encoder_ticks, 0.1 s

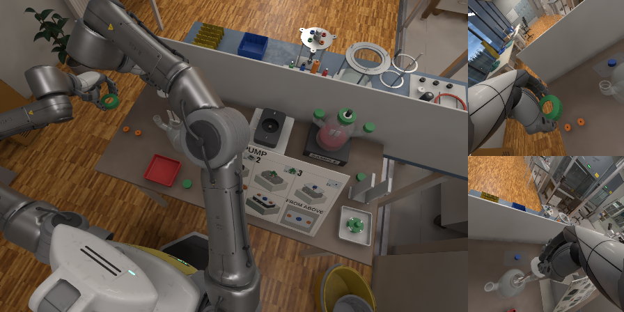R joints 133 14 -87 54 -83 103 -85, 565 173 368, 0 0 -100, 83 -55 0, 6, tips 17 40 133, 25 60 135, 6 63 135, -11 46 60. L joints 40 100 -21 134 79 -75 61, 527 408 238, 0 0 -100, -99 -12 0, 50, tips 13 -16 134, 26 -82 135, 6 -81 135, -11 -47 60. Torso joints 655. Base. Camera 185 -205 931, 38 16 -91, 35 -94 -2
3558,2205,1053,2660,1100,3217,1078,6,17,40,133,25,60,135,6,63,135,-11,46,60,2499,3191,1809,3573,2941,1195,2745,50,13,-16,134,26,-82,135,6,-81,135,-11,-47,60,655,0,0,2048

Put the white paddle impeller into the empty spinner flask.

3554,2205,1051,2658,1097,3214,1075,0,11,56,127,24,54,132,6,52,129,-11,46,60,2499,3191,1809,3573,2942,1196,2745,35,15,-43,128,24,-68,132,6,-69,132,-11,-46,60,655,0,0,2048
